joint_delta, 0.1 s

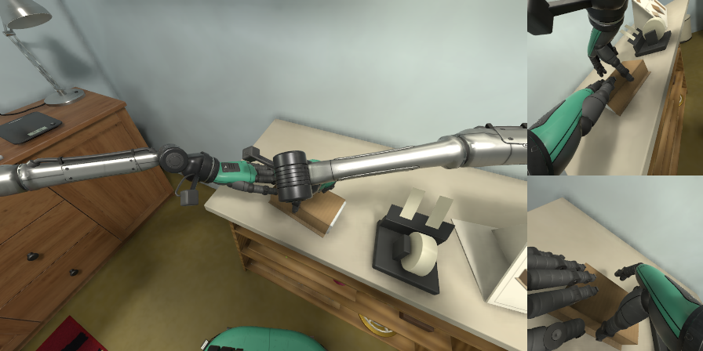R joints 105 28 -108 120 -130 101 -54, 479 -76 65, 11 -8 -99, 83 -54 13, 96, tips 15 -13 123, 24 106 124, 6 106 125, -10 39 65, -21 39 59. L joints 90 60 -99 115 104 -29 -26, 460 62 40, -1 -26 -97, -38 90 -23, 30, tips 56 -104 74, 27 -144 97, 5 -154 102, -17 -145 97, -39 -120 89. Torso joints 208. Base. Camera 175 7 455, 67 6 -74, 8 -100 -1

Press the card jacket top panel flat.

R532541532538544501465500t500500500i500500500m500500500r500501501l500500500 L507553524532530467476499t500500500i500500500m499501500r500501501l500498497 B500500500
